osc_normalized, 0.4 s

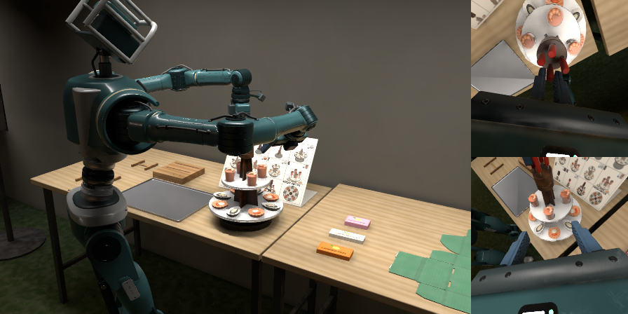R 521 -200 1110, 0 76 -65, 100 0 0, 75. L 500 15 1105, 0 0 -100, -24 -97 0, 14. Base. Camera -198 -1380 1543, 41 85 -32, 90 -44 0

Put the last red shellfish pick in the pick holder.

[0.000, 0.000, 0.000, 0.000, 0.000, 0.000, -0.36, 0.000, 0.000, 0.000, 0.000, 0.000, 0.000, 0.53, 0.000, 0.000, 0.000]
